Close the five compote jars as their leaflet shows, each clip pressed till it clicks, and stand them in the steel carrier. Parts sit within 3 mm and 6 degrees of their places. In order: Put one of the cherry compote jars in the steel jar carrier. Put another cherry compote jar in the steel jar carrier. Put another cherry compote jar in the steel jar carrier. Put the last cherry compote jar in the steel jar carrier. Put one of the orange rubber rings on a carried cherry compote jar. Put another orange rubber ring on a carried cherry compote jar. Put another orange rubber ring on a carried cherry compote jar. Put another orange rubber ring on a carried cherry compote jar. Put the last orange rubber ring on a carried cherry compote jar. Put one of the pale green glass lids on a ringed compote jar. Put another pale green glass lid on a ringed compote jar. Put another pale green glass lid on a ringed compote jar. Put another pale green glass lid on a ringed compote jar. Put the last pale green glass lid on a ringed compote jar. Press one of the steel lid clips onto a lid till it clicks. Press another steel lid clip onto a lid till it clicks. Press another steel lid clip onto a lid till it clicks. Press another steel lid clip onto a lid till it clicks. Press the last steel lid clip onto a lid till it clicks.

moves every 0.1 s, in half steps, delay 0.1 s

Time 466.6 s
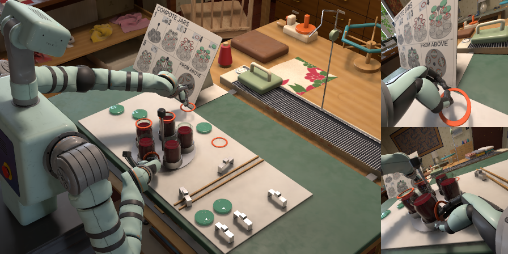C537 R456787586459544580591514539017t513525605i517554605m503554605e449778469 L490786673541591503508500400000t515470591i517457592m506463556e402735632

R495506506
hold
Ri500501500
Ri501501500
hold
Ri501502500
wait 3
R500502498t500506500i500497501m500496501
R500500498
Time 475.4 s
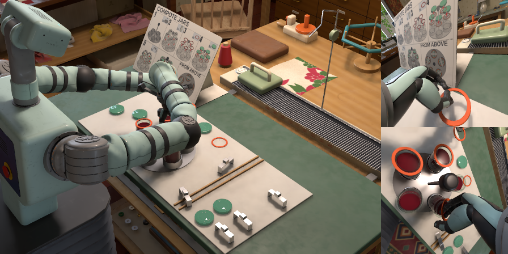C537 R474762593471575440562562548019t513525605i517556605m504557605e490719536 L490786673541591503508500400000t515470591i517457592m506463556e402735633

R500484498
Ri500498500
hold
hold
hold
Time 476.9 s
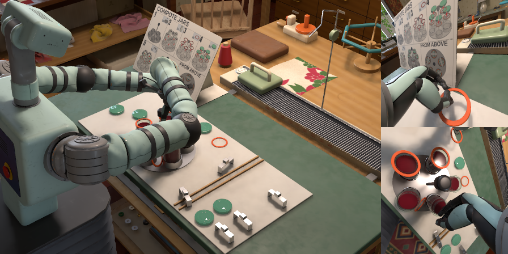C537 R475760594471574440562562548003t513532605i517548605m504547606e490718537 L490786673541591503508500400000t515470591i517457592m506463556e402735633

R500496498t500505500i500495500
R500490498t500503500i500495500
R500488498t500504499i500498499m500498499
R498488500t500507498i500496499
R498494500t501509497i500495498m500497498
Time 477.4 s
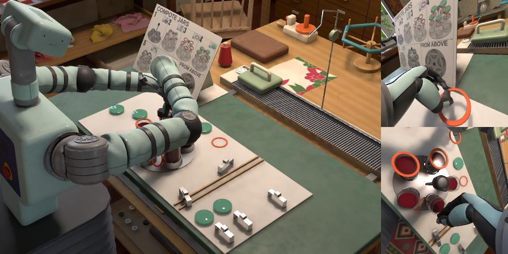C537 R475757594471575440562562548000t513535605i518544605m504542606e491716537 L490786673541591503508500400000t515470591i517457592m506463556e402735633

Rt501510496
Rt501508497
Rt501508497
Rt501509496i499494497
hold
Rt501510496i499493497m500497498
R498500496502500500500
R499492494506504501500t501504498i499498498m500501499
R497488492512508501500t501493500i500505500m500508501
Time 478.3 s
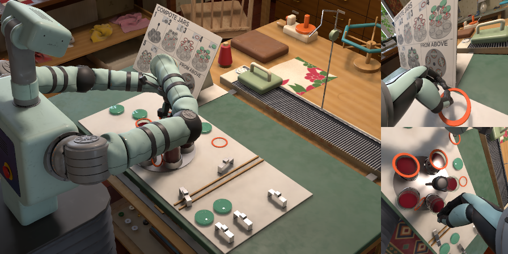C537 R475757594471575440562562548000t512538604i518544605m503541605e491715537 L490786673541591503508500400000t515470591i517457592m506463556e402735633

R496494485518512502500t500487500i500510500m500509500
R492504479524514503500m500508500
R493510475528516503500m500507500e524544446
R495516475530518503500t500496501
R493520475532518504500
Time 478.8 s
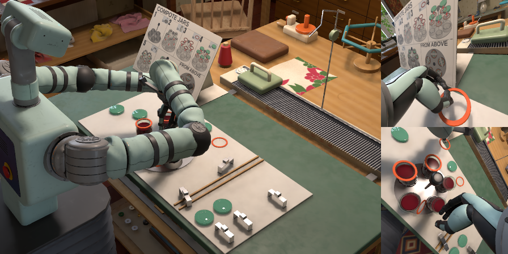C537 R474756590464584459567554552014t512526604i518553605m503551605e497721526 L490786673541591503508500400000t515470591i517457592m506463556e402735633

R491520477532516504500
R490522479532514504500
R492524481532514506500
R492522481534512506500
R492522481534512504500e475572437
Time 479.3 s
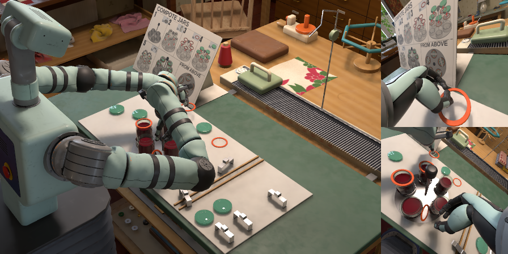C537 R471762585457590493573539555017t512524605i518554605m503554605e499737509 L490786673541591503508500400000t515470591i517457592m506463556e402735633

R492524481534512504500
R492526483534510506500
R494528483534508506500
R494530485536508506500
R493530487536506506500
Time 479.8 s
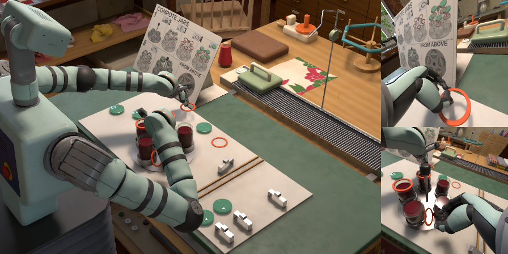C537 R470768582454585526577524558017t512524605i518554605m503554605e490755490 L490786673541591503508500400000t515470591i517457592m506463556e402735633

R493530487536506506500
R493530487536506504500
R495532489536504504500
R495534493536502506500
R497534494538502506500
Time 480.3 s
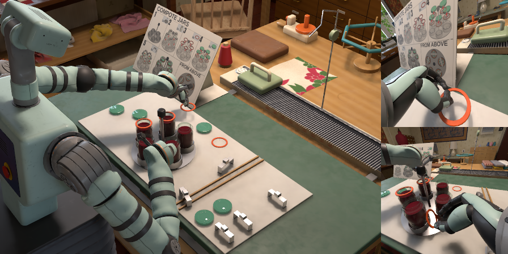C537 R468776579452569555580508560017t512524605i518554605m503554605e475767471 L490786673541591503508500400000t515470591i517457592m506463556e402735633

R497532494538502506500
R497530494536500506500
R498524496530500505500
R500518498522500505500
R500514498514500502500
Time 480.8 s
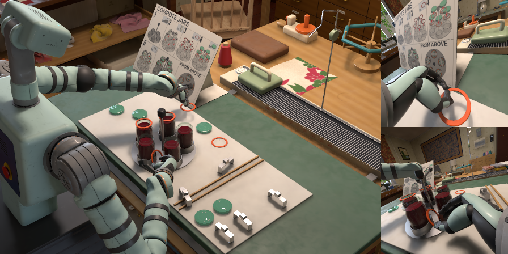C537 R468783579449545573580493560017t512524605i518554605m503554605e464770460 L490786673541591503508500400000t515470591i517457592m506463556e402735633

R500508498508500501500
R498504498504500500500
hold
hold
R496502502
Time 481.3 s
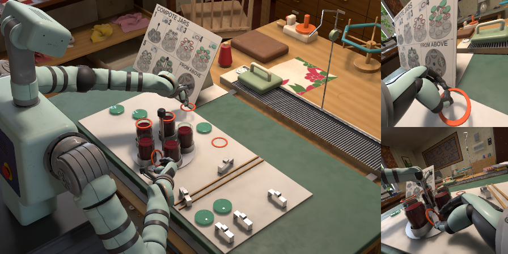C537 R468785579449539576580489559017t512524605i518554605m503554605e464770459 L490786673541591503508500400000t515470591i517457592m506463556e402735633

R486510515500498500500
R475516525
R474516529
R481514526
R488510519
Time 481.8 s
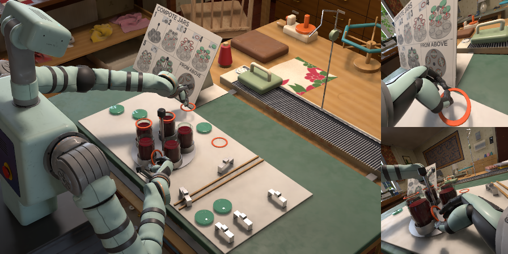C537 R464787583448539576579490560017t512524605i518554605m503554605e461773464 L490786673541591503508500400000t515470591i517457592m506463556e402735633

R491508511
R495506506
hold
hold
R498500498t500505499i500498500m500498500
R500498496t500507499i500496500m500495500
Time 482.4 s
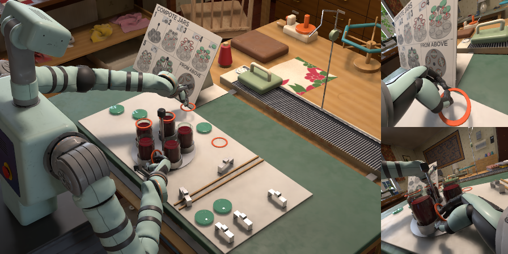C537 R462789587448539576579490560017t512524605i518554605m503554605e459775467 L490786673541591503508500400000t515470591i517457592m506463556e402735633

Rt500506500i500496500
Rt500504500i500496500m500495500
Rt500503500i500496500m500495500
Rt500504500i500496500m500495500
Rt500499500i500495500m500500499
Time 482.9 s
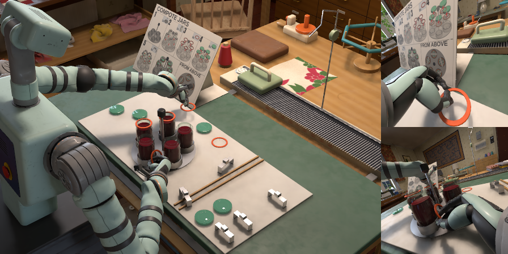C537 R463788586448539576579490560005t513531605i518549605m503548605e459774467 L490786673541591503508500400000t515470591i517457592m506463556e402735633

Rt500501500i500498500m500499500
R498498496t501506498i499498499m500498499
R499492492t501512496i499496498m500496499
R500486486t501510497i500497498
R498480480i500495498
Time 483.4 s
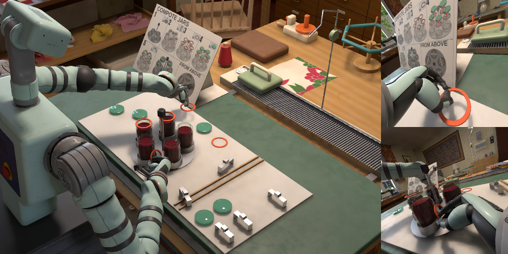C537 R463787586448539576579490560003t513532604i517547605m503547605e459774466 L490786673541591503508500400000t515470591i517457592m506463556e402735633

R497474473t500507498
R495472469
R496482479t500508497m501496498
R499496492
Rt500509497i499495498
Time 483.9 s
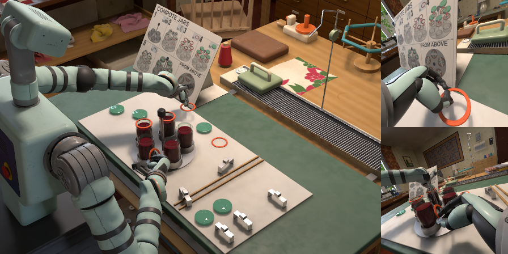C537 R462781579448539576580490560002t513532604i518546605m503546605e459772460 L490786673541591503508500400000t515470591i517457592m506463556e402735633

Rm500496498
R498498500t500509497i500494498
R498484500491502495500
R496468500481502490500t501510497
R494458497475504487500
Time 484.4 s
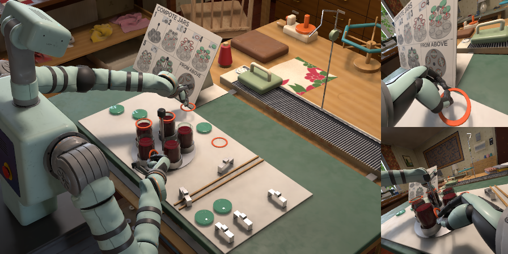C537 R462779579449542575580490560000t513536603i518544604m504544604e458773460 L490786673541591503508500400000t515470591i517457592m506463556e402735633

R496454498475504487500
R500454500475504487500i499496499m500498500
R502454502475504487500i499495498
R504456502475504487500t501506497
R506458503475504487500t501507497m500498499
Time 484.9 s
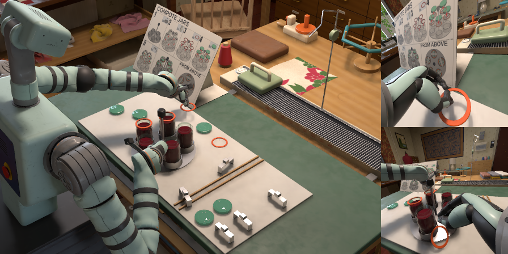C537 R463767579458564564581495558000t512537603i518544605m504543604e462774470 L490786673541591503508500400000t515470591i517457592m506463556e402735633

R509464507475504487500e544484572
R513468512475504487500
R518470516476504485500
R518474520476502485500
R518484522475504487500
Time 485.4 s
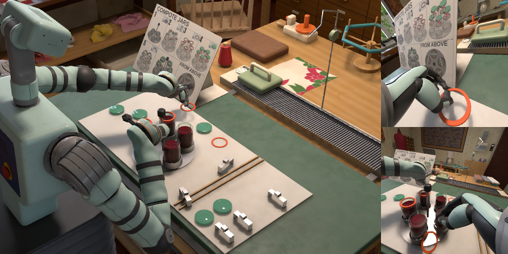C537 R466757581469581549583498556000t512537603i517544604m504543604e472770490 L490786673541591503508500400000t515470591i517457592m506463556e402735633

R515490524475504487500
R515496526475504487500
R515502524475504487500
R514506522476504485500
R510508521476504485500
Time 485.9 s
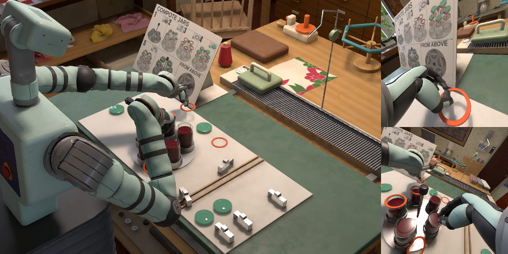C537 R472755587481594529585501553000t512537603i517544604m504543604e476763508 L490786673541591503508500400000t515470591i517457592m506463556e402735633

R508512521477504487500e509472541
R506516519477504487500e522464535
R504516517475504487500e520464535
R502512514477504487500e514466534
R501506508
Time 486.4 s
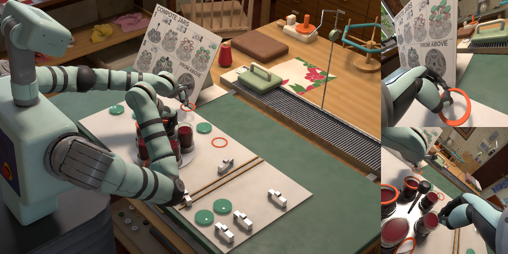C537 R475758593494600507587502550000t512537603i517544604m504543604e479756520 L490786673541591503508500400000t515470591i517457592m506463556e402735633

R498502502496500498500
hold
hold
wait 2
Rt502505498i500497499m500498499
Rt501494502i500509503m500495495
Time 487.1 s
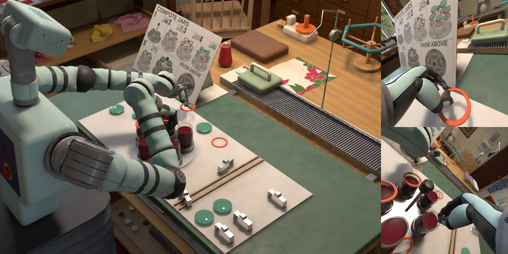C537 R475759594497600501587502549000t512537603i517544604m504543604e479753523 L490786673541591503508500400000t515470591i517457592m506463556e402735633

Rt500478504i498526504m501489479
Rt498466503i498533502m502492466
Rt499464500i496533497m501499466
Rt500470496i496523495m500503480
hold
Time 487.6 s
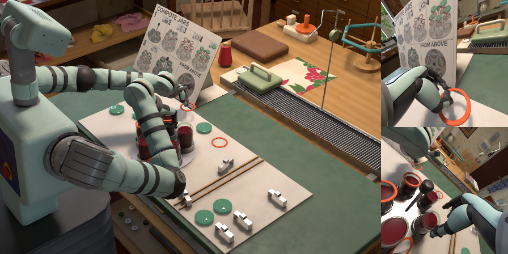C537 R475759594497600501587502549041t512503606i515579607m505534568e479753523 L490786673541591503508500400000t515470591i517457592m506463556e402735633

Rm500501497
hold
R498502498502500500500t501504501i500497501
R493502489504504500500t501510498i500495501e505502493
R486502478508510503500t500510497i500495501e506504487
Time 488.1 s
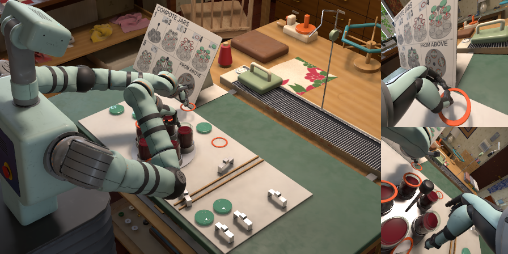C537 R475759593497600502587502549056t513492603i513586605m505536563e479753522 L490786673541591503508500400000t515470591i517457592m506463556e402735633

R479504471512512503500t500508495i500496499e512504479
R478508467514514504500t500505494i500496496e517500474
R474518467515518506500t500505493i500496494e505512470
R473528469517520506500t500505493i500496494e492526469
R475540475518520504500t500505494i500496494e488530466
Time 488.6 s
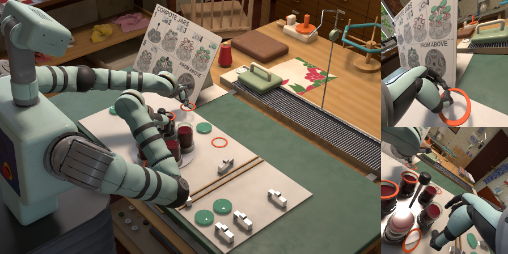C537 R469761586495599515593500536039t513505596i513577601m505536563e482755516 L490786673541591503508500400000t515470591i517457592m506463556e402735633

R480550482518520504500t500505496i500496494e482532464
R483560488519520506500t500505498i500496494e478534461
R483566492519520506500t500504499i500496495e476534461
R486566496518518504500t500505500i500495497e472530465
R492564501514516504500t500505500i500495499e471526471
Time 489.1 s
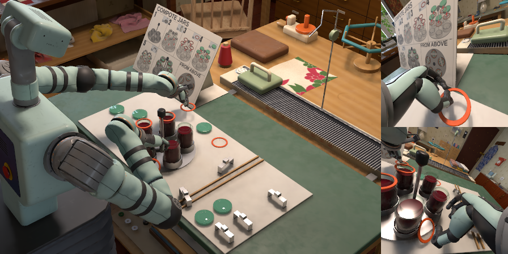C537 R463777583495594534599499517028t513512591i513570592m505536563e477764505 L490786673541591503508500400000t515470591i517457592m506463556e402735633

R496556504512514503500e476520477
R497546506510510501500t501503500i501495500e482516484
R500526504506506501500i501495500e491508491
Ri501495500e498502496
Ri500495500
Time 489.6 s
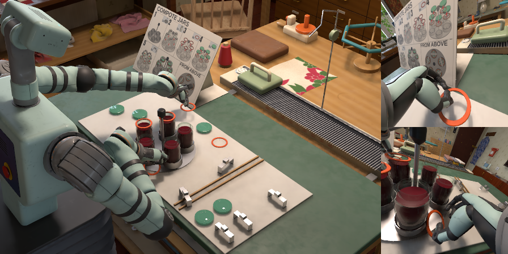C537 R463788584496591542600501507019t514517591i514563592m505536563e471770500 L490786673541591503508500400000t515470591i517457592m506463556e402735633

Rt499496500i500495500
Ri500495500
Ri501495500
Ri501495500
Ri501495500
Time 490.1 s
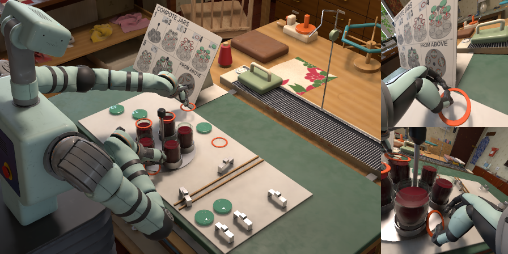C537 R463788584496591542600501507019t513514591i514555592m505536563e471769500 L490786673541591503508500400000t515470591i517457592m506463556e402735633

Ri500495500
Ri500495500
Rt500501499i500499499
Rt501504499i501497498m500501499
Rt501503500i501497500m500501500
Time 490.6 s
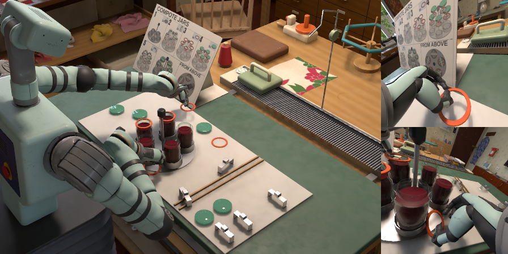C537 R463788584496591542600501507016t513514590i515550592m505536562e471769500 L490786673541591503508500400000t515470591i517457592m506463556e402735633

Rt500504500
Rt501505501i500498501
Rt500505500
Rt501505500
Rt501505500
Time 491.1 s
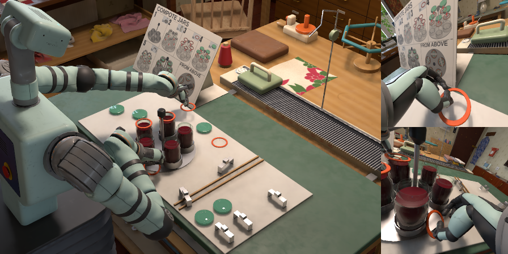C537 R463788584496591542600501507008t514521591i516547592m505537562e471769500 L490786673541591503508500400000t515470591i517457592m506463556e402735633

Rt501505500
Rt500505500
Rt500505500
Rt500505500
R498506498t500500499
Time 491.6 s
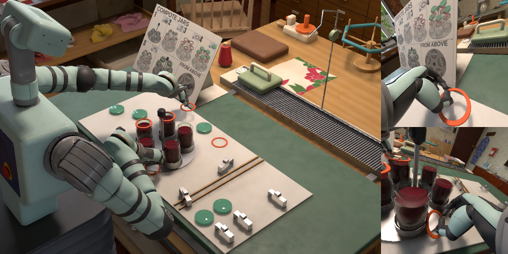C537 R463788584496591542600501507001t515528591i516547592m505537562e471769500 L490786673541591503508500400000t515470591i517457592m506463556e402735633

R496518498t500502498i500497498m500500499e489508491
R494530495t500502500i499500500m500499500e480516486
R494534495t500502499i500498499e480516484
R498534496t500504499i500497499m500500498e484512484
R499530492t500501500i500501500m500501500
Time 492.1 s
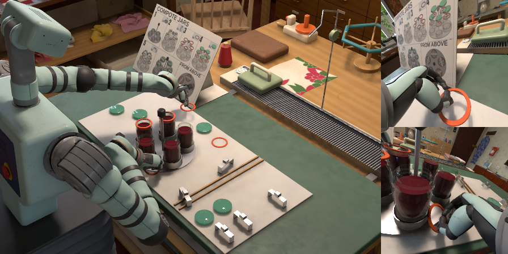C537 R462794584496591542600501507000t515531590i516545591m505536562e467772497 L490786673541591503508500400000t515470591i517457592m506463556e402735633

R499524488
R502516486m500500502
R503514488t499499501i499503501
R504512484500500500500t498499502i499503502
R509512477
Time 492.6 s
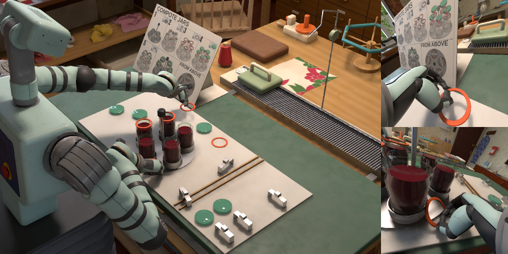C537 R462797581497591542600500507000t516533589i516545589m505536562e467773494 L490786673541591503508500400000t515470591i517457592m506463556e402735632

R515508474t497499502i499504504
R523506472t495499501
R533506472t495499500e529486471
R539508472t495500500e536480470
R547508475e536476468
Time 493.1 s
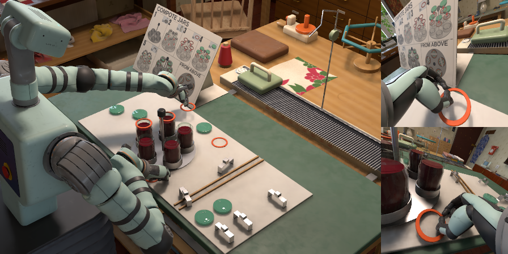C537 R468798575497591542600500507000t515531591i515548593m505536563e471771487 L490786673541591503508500400000t515470591i517457592m506463556e402735633

R551506478i499501500e536474470
R546506481e531476475
R536504486t498501500i500501500
R517500494
R500492498
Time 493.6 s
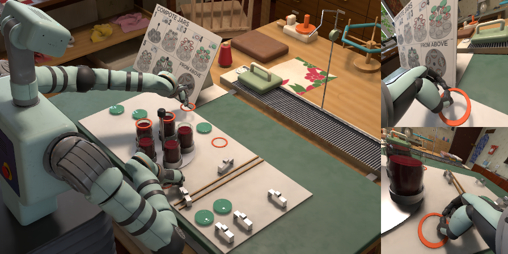C537 R479798570497591542600500507000t513532590i515548592m505536563e479765480 L490786673541591503508500400000t515470591i517457592m506463556e402735632

R496478502t500500501i500499499
R498470502500496500500t502500500
R500476504500484500500
R505484509500474500500e543464495
R507486509500470500500e549456492
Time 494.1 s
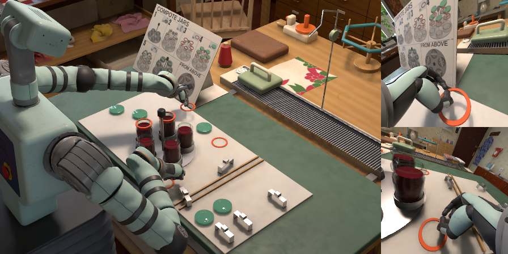C537 R479792571493591542599500515000t514532591i515547592m505536563e481764480 L490786673541591503508500400000t515470591i517457592m506463556e402735633

R507488509500468500500t501500500e546454489
R507488509502468500500e539454490
R507488509500468500500e537456490
R507490509500468500500e533456494
R507490511500468500500
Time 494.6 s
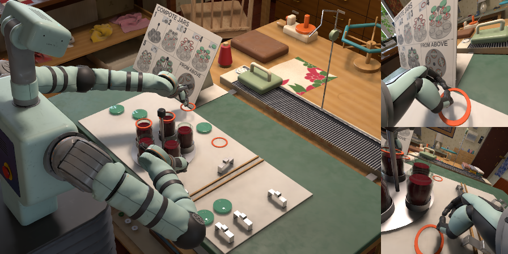C537 R481789574482591538590500544000t515532591i515547592m505536563e492752477 L490786673541591503508500400000t515470591i517457592m506463556e402735633

R507490511500468500500
R505492509500472502500
R504496504502484502500
R500500500502494500500
hold
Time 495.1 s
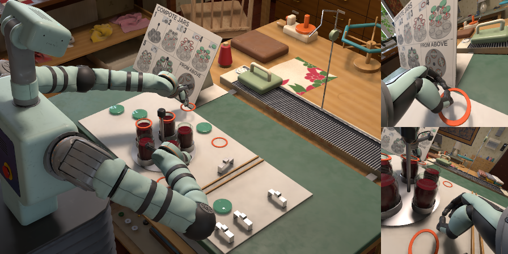C537 R483786576473591533578500563000t515532591i515547592m505536563e498743477 L490786673541591503508500400000t515470591i517457592m506463556e402735633

hold
R488506497t500496500i500503500 L498482498502502498500
R479514494t500492500i499507500 L496458496504504498500
R483526494 L487440488508506499500
R492538497 L478430481512510499500t501496498
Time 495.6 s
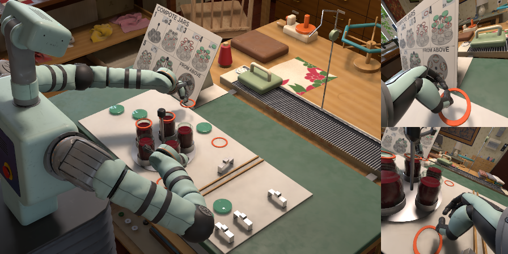C537 R480788576473590533577500563004t515528591i515551592m505536563e497744476 L490780673542591505506502400000t515470591i517457592m506463556e400734635

R496538500 L461432473514510500500t501495497i500503498e445486540
R498534500 L444442463514510500500m500500499
R498530500e496506502 L431458452514512500500t501494497i500504497m500500498
R498524498 L422470443514512500500i501505497
R498514498 L419482434514512500500m500500498
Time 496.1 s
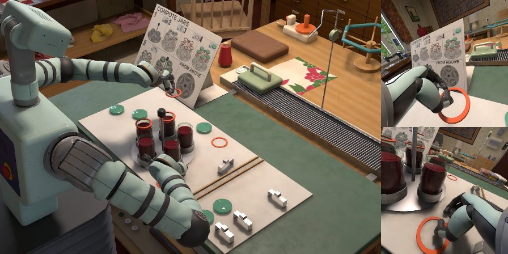C537 R480797576473590533577500563008t515525591i515554592m505536563e495749476 L476764663544589513496516401000t516469590i516457592m506463554e384732644

L422488429514512500500e436512511
L432490424514512500500e453512505
L445490417514510500500
L462490407514510500500e489558473
Rt499500501 L479490399514512498500e506586448
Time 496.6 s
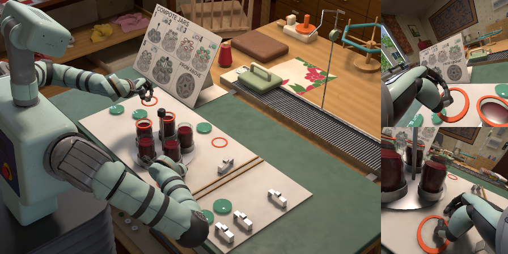C537 R480798575473591533577500563008t515525590i515554591m505536563e494749476 L457759642547586521486530406000t516469590i517457592m506463553e368737646

L494490397514512498500e525584440
Ri500500501 L502492398517510496500e536578434
L506498396517510496500e535574425
L508506398515512496500e533560427
L505514418511510495500
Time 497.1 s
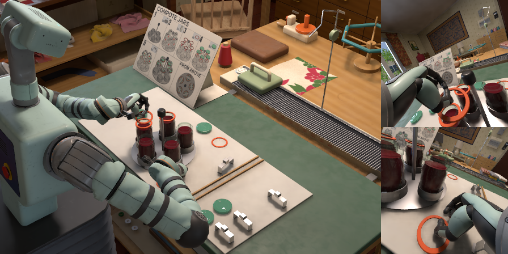C537 R480798575473590533577500563008t515525590i515554592m505536563e494749476 L457756614553581527477544413000t516469590i517457592m506463553e374758630

Rt498499501 L502520444508508497500
L502522468506506499500e500516480
Rt498499500 L500522486t501497498i500502498e491512487
L499514494t500498499i499502499m500500501
Ri499501500 L498508498m500500502
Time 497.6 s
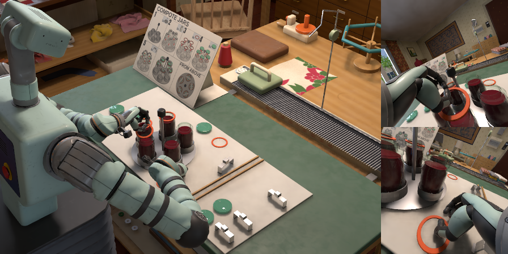C537 R480798575473590533577500563008t515525591i515554592m505536563e494749476 L457761603556578529474550417000t516469590i517457592m506463553e376765621

Li500502499
Lm500500502
hold
hold
Rt499499501
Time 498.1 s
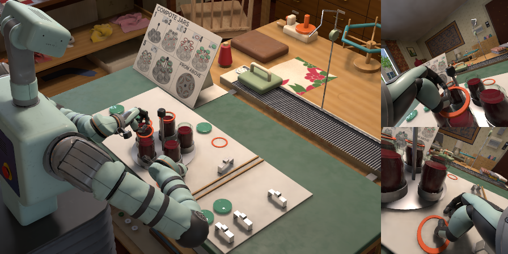C537 R480798575473591533577500563008t514525590i515554591m505536563e494749476 L457761603556578529474550417000t516469590i516456592m506463555e376765621

hold
hold
hold
L498518500515500494500
Rt499499501 L496534500527500491500
L496530500521500494500
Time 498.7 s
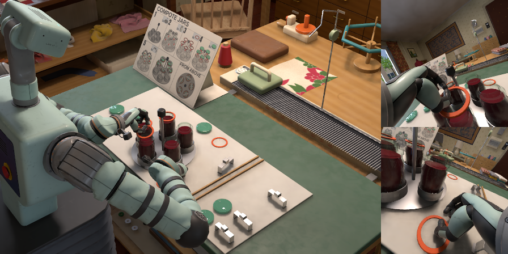C537 R480798575473590533577500563008t514525590i515554591m505536563e494749476 L457762603557575532475554420000t516469590i516456592m506463555e376764622

Ri500501501 L500520500
L500512502
L499506506
L501506508496500502500
Ri499501501 L501506508492500501500
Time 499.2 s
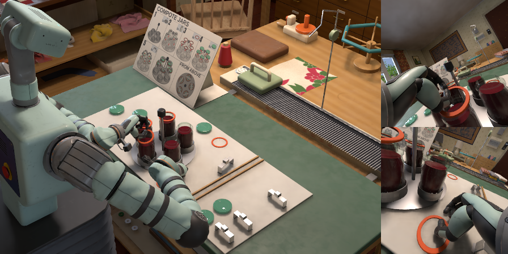C537 R480798575473591533577500563008t514525590i515554592m505536563e494749476 L457767604559571539476562425000t516469590i516456592m506463555e375763623

hold
L500504500
Rt499499501
hold
L498504500
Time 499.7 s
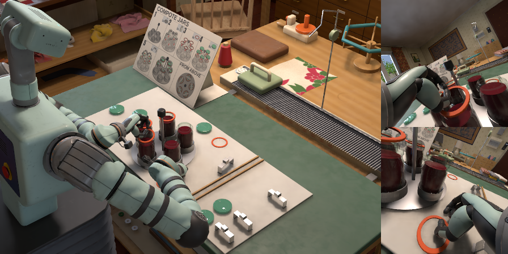C537 R480798575473590533577500563008t514525590i515554592m505536563e494749476 L458767605559572537476559423000t516469590i516456592m506463555e374763624

hold
L498506500
Rt500498501
L500506500i501503498
Li501504498
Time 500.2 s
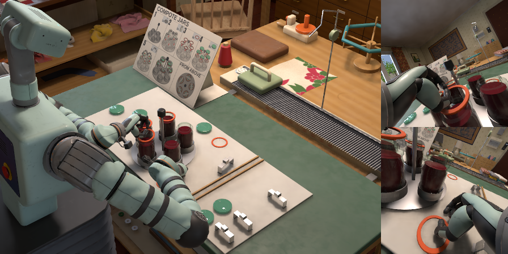C537 R480798575473590533577500563008t514525591i514554592m505536563e494749476 L457767605559572537476559423000t516469590i516456592m506463555e374763624

Ri500501500 Lt500497498i501505497m500500499
Lt500496498m500500498
L498506498506500503500t500495498i501506496
L499504494511498505500i501507496
Ri499500500 L499502492517496510500e517504490
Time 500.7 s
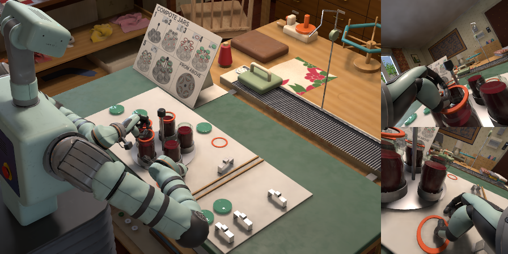C537 R480798575473591533577500563008t515524590i515555592m505536563e494749476 L457767605557572539475560424000t516469590i516456592m506463554e374763624

L499502492520496514500m500499499e521502488
L501502494518496518500
Rt499499501 L500504498514494520500
L500506498510496515500
L498510500
